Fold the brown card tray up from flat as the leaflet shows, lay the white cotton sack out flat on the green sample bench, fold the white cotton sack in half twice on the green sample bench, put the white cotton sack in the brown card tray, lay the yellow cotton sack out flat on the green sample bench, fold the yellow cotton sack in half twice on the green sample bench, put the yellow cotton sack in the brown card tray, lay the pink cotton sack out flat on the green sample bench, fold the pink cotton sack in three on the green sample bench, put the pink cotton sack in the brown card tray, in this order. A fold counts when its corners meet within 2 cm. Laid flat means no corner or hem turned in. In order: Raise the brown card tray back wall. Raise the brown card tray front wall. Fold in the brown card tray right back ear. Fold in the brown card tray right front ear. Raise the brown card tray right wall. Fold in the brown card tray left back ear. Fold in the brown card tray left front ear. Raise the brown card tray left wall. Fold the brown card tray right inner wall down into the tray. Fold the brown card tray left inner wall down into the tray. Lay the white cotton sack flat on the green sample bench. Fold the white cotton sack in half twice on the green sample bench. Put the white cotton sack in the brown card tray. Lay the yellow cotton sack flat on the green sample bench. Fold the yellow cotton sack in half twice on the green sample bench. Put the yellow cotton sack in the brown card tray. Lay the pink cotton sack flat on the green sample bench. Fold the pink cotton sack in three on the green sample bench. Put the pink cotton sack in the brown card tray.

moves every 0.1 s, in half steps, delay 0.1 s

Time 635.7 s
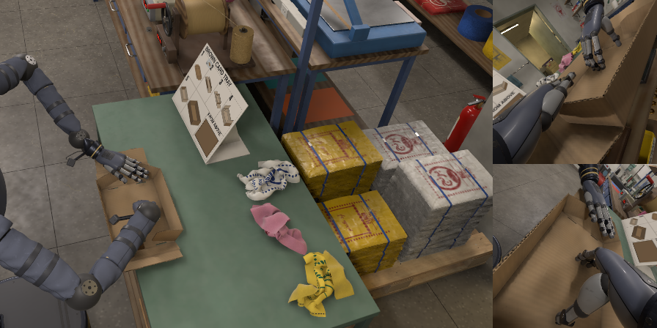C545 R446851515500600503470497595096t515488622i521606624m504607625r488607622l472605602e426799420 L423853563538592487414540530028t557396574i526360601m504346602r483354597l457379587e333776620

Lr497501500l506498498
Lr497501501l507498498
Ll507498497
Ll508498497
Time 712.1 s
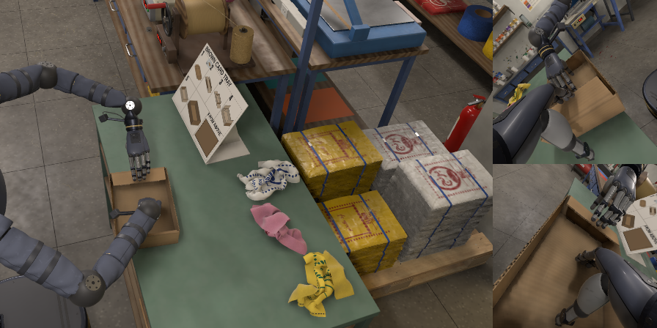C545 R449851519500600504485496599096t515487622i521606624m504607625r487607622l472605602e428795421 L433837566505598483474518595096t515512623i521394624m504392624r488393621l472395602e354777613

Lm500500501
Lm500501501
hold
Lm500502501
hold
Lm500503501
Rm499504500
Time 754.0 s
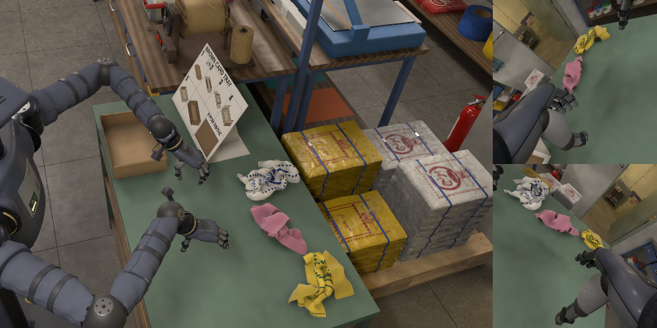C545 R500810470499600500593501537096t515488623i521606624m504606625r487607622l472605602e449761384 L485810533500600500401500515050t515485624i521420625m504420625r488420621l473418609e409758600

R500546500e500546500 L500546500e500546500
R500542500e500544500 L500540500e500544500
R498542501e500544500 L500542500e500544500
R500538500e500540500 L500538500e500540500
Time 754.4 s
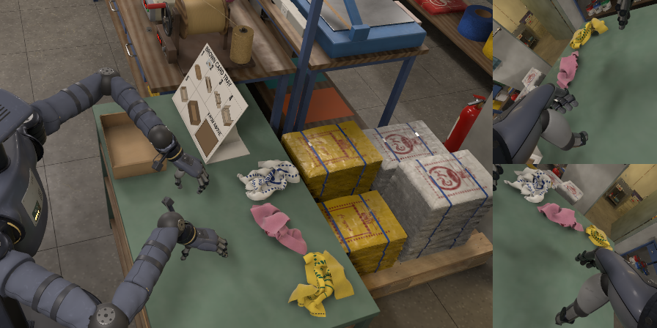C545 R500821470499600500593501537096t515488623i521606624m504606625r487607622l472605602e449771384 L485821534500600500401500515050t515485624i521420625m504420625r488420621l473418609e409768600

R500526500e500532500 L500526500e500532500
hold
hold
hold
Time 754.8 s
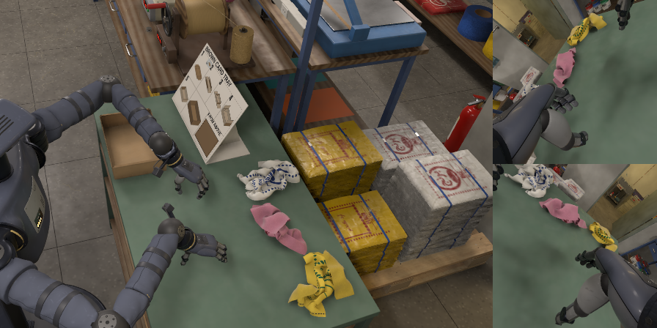C545 R500827470499600500593501537096t515488623i521606624m504606625r487607622l472605602e449778384 L485827534499600500401500515050t515485624i521420625m504420625r488420621l473418609e409775600

hold
hold
hold
Lt500501500i500499500
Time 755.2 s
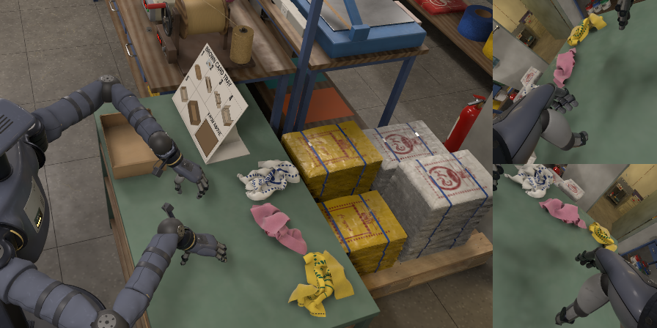C545 R500826470499600500593501537096t515488623i521606624m504606625r487607622l472605602e449778384 L485826534500600500401500515050t515485624i521420625m504420625r488420621l473418609e409775600

Lt500507501i501492501m501495501r500508498l500502500
Lt500517501i502484501m501486501r500523487l502519497
Lt500523499i503478499m502478501r502538464l505536483
Lt500519497m502479499r502529456l506538462
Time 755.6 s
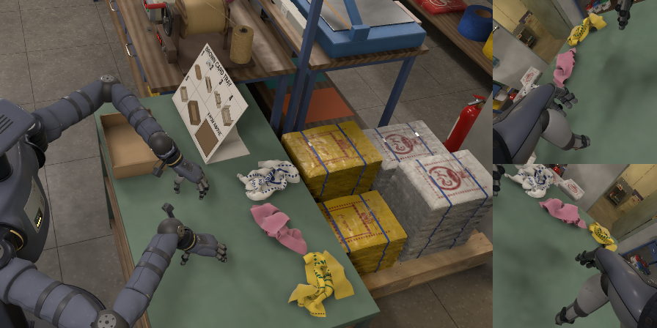C545 R500826470499600500593501537096t515488623i521606624m504606625r487607622l472605602e449778384 L485826534500600500401500515073t515498626i522408627m505411626r488438613l474431608e409775600

Li501490498r502514465l504523458
Ll501506470
hold
Lr500500495
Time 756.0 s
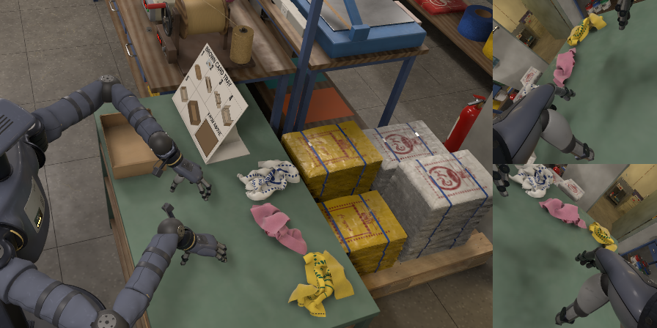C545 R500826470499600500593501537096t515488623i521606624m504606625r487607622l472605602e449778384 L485826533500600500401500515096t515512623i524394624m506394625r490460571l479461562e409775600

Lr500499495l500500498
Lr500500498
Rr500499500 Lr500500499
Ri501500500m501500500r500479500l500492504
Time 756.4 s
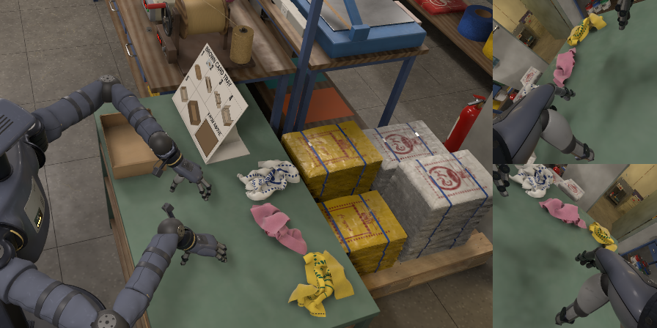C545 R500826470499600500593501537096t515488623i521606624m504606625r487607622l472605602e449778384 L485826533500600500401500515096t515512623i524394624m506394625r490460567l478461560e409775600

Ri502500500r501445484l503463506
Ri502500500m502500500r502439458l507439486
Rr502461449l506446458
Rr502487465l504475454
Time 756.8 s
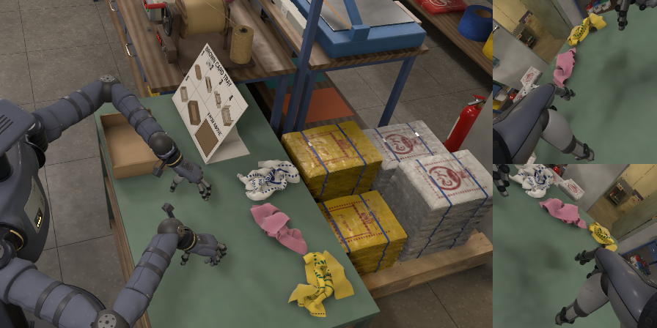C545 R500826470499600500593501537096t515488623i523606624m506606625r489544593l476551599e449778384 L485826533500600500401500515096t515512623i524394624m506394625r490460567l478461559e409775600

hold
Rr500500498l500501491
Rr500501496l501500497
Rr500501496
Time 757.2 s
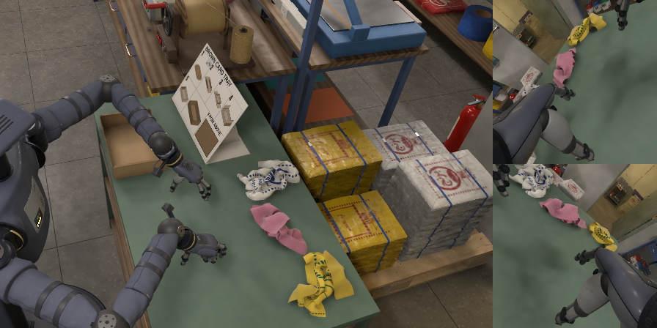C545 R500826470499600500593501537096t515488623i523606624m506606625r490540570l479539561e449778384 L485826533500600500401500515096t515512623i524394624m506394625r490460567l478461559e409775600

R499498503t500511502i500491502m500495500l500500499 L502498504500498500500t500488502i500505501m500506500
R497488511500498500500t500518502i500484502m500488500 L513498520500488500500t500481502i500512501m500513500
R494478523500496500500i500485501m500488500 L529496539501478497500i500513500m500513500
R490466539500494500500t500511500i500490500m500488500 L544496560501466497500t500488500i500512500m500512500
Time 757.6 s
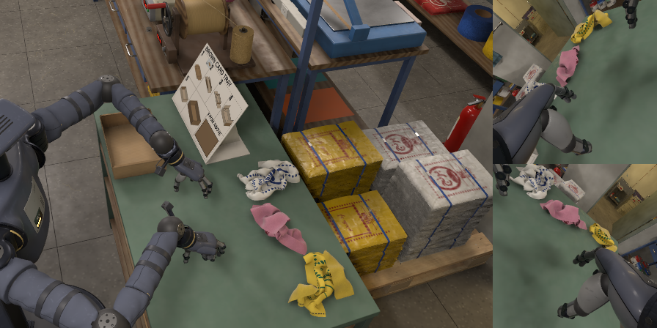C545 R499825472499600500593501538080t515501625i523594626m506598625r490540566l479539560e449777385 L487826536500600500400500509080t515498625i524403626m506403625r490460567l478461559e409775600

R487456549499494498500t500510500i500491500m500488500 L556494575501456497500t500495500i500512500m500512500
R486452552499494498500t500506500i500491500m500488500 L560492582500452496500t500495500i500506500m500505500
R489456548500494500500t500505500i500497500m500495500 L561494581500454496500i500505500m500505500
R491466536500494500500t500499500i500502500 L566506576503458496500t500493500m500502500r500500499e528498481
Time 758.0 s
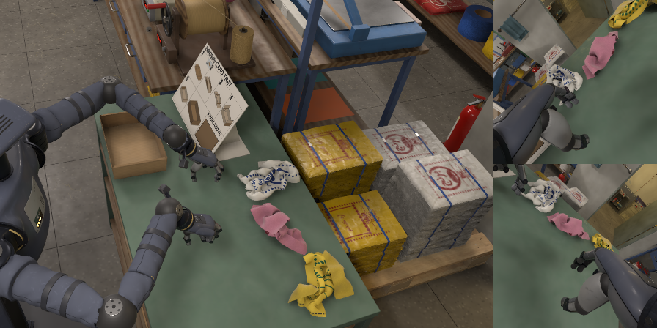C545 R497816482500600500591500542056t515512625i523582626m506583625r490540566l479539560e453773392 L500825553502600500403502477060t515490624i524416625m506415625r490460567l478461559e411775599

R493478522t501511499i500496499m500495499r500500499l500500499e505482518 L569518570503464496500t501481498i499508500m500509499r500500497l501499498e534500474
R497490508t500501500i500497500m500497500r500500499l501500500 L571526565503470496500t501495500i500504500m500503500r500500499l501500500
Rt501516498i500492499m500491499r500500498l500500499 L569532557503474496500t500506500i500499500m500499500r500500501l500500501
Rt500496500i500501500m500501500r500500501l500500501 L557530545501480497500m500497501
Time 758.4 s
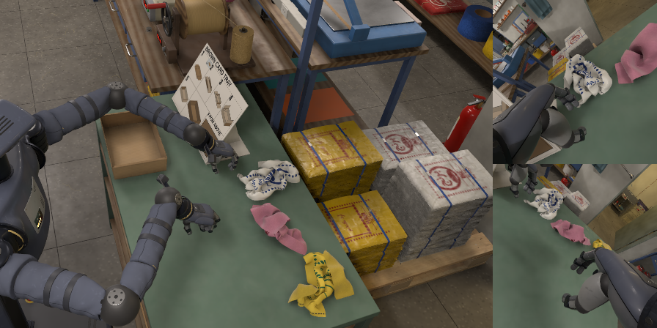C545 R496811486500600500590500544048t515517624i523580625m506580625r490540566l479539559e454770397 L513828566503600501411504455041t515477624i523421625m506421625r490460565l479461558e417776593

R500500500m500502500r500500501 L539522532501486497500
L520510517
L506502504502498499500
hold
